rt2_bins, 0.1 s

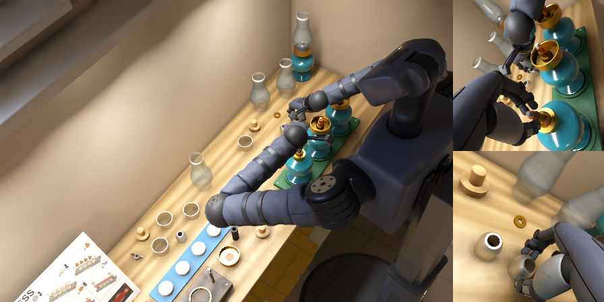R 568 -217 31, 0 0 -100, 98 -19 0, 32, tips 15 23 125, 24 71 125, 6 70 125, -10 40 65, -21 39 59. L 392 -30 200, 6 -1 -100, -62 78 -4, 14, tips 15 -32 124, 24 -61 125, 6 -61 125, -10 -42 59, -22 -40 54. Base. Camera -246 708 1479, 50 -34 -79, -68 -73 -11

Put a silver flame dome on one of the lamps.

0 128 128 129 128 128 128 211 128 129 128 128 127 128 128 127 128 128 128 128 128 128 128 128 128 133 128 128 128 139 128 135 128 128 121 128 128 122 128 128 129 129 128 128 129 128 128 128
